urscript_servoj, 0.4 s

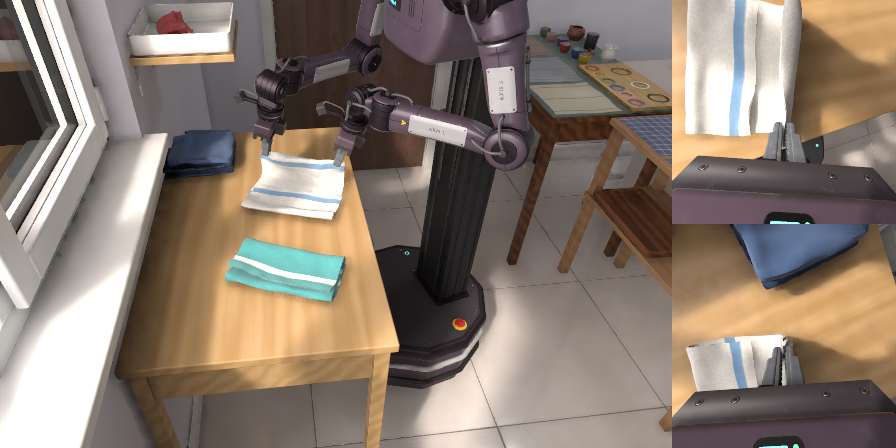R joints 2 11 -21 101 -20 -98 77, 439 -159 850, 10 -21 -97, -59 -80 11, 5. L joints -12 19 -48 117 -19 -74 35, 273 -38 849, 19 -27 -94, -58 -80 12, 5. Torso joints 823. Base. Camera 707 1032 1577, -29 -72 -64, -93 37 0
servoj([0.0319, 0.1896, -0.3740, 1.7545, -0.3494, -1.7059, 1.3416]) # right
rq_move(243) # right
servoj([-0.2091, 0.3338, -0.8318, 2.0393, -0.3318, -1.2982, 0.6143]) # left
rq_move(243) # left
set_torso([0.823])
set_base([0.000, 0.000, 0.0000])

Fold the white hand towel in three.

servoj([0.1470, 0.1527, -0.4651, 1.6523, -0.3257, -1.7568, 1.3822]) # right
rq_move(239) # right
servoj([-0.3572, 0.2231, -0.5606, 2.0670, -0.5168, -1.2747, 0.5208]) # left
rq_move(240) # left
set_base([0.000, 0.000, 0.0001])
